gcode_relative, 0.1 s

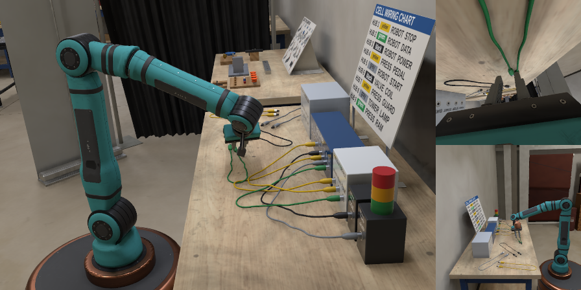R 530 53 45, -19 68 -71, -97 -26 0, 26. Base. Camera 674 -1350 608, -14 92 -37, 99 12 -8

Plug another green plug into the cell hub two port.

G91 G1 X0.2 Y0.4 Z-3.6
